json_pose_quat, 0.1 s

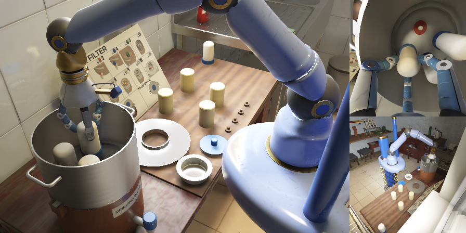R 467 351 257, 1 -1 -100, -14 99 -1, 44, tips 0 -29 146, 27 15 146, -26 15 146. Base. Camera -144 671 805, 54 -57 -62, -73 -68 -1
{"arm": {"position": [0.467, 0.351, 0.257], "rotation": [0.004, -0.069, 0.998, -0.004], "gripper": 0.044, "thumb": [0.000, -0.029, 0.146], "index": [0.027, 0.015, 0.146], "middle": [-0.026, 0.015, 0.146]}, "base": [0.000, 0.000, 0.000]}

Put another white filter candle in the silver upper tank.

{"arm": {"position": [0.467, 0.350, 0.254], "rotation": [0.004, -0.069, 0.998, -0.003], "gripper": 0.029, "thumb": [0.000, -0.019, 0.143], "index": [0.013, 0.006, 0.141], "middle": [-0.012, 0.007, 0.141]}}
